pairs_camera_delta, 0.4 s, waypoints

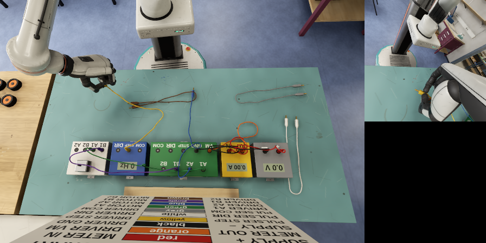R -314 -145 771, 4 49 87, 69 -64 33, 0, tips 25 54 154, 26 78 157, 9 64 89, -15 61 80, -31 59 72. Base. Camera 774, -5 -32 -95

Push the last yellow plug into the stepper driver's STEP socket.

position x=+32 y=+17 z=-23 rotation rx=-9.5 ry=+9.7 rz=+0.7 thumb thumb_x=+1 thumb_y=+10 thumb_z=-5 index index_x=+2 index_y=-10 index_z=-5 middle middle_x=+0 middle_y=+0 middle_z=+1 ring ring_x=+0 ring_y=+1 ring_z=+0 little little_x=+1 little_y=+0 little_z=+0 | base forward=+0 left=+0 turn_left=+0.0
